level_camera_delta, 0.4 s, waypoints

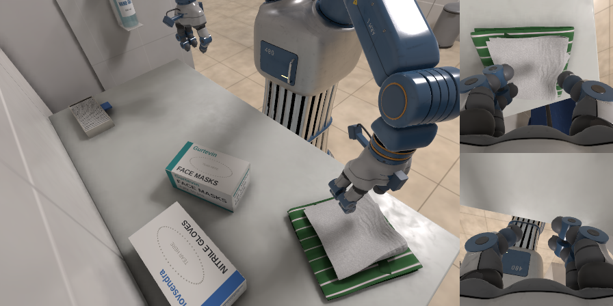R -131 344 753, 5 100 -4, -74 7 67, 35, tips 0 -30 116, 15 28 118, -15 28 117. L 226 425 254, 0 100 -2, 96 1 29, 54, tips 0 39 116, 15 -38 117, -16 -38 117. Camera 537, -6 75 66, 100 8 0

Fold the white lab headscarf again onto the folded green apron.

R500500499500500500501t500500500i500500500m500501500 L489548473495503499486t500489498i500508499m500509499
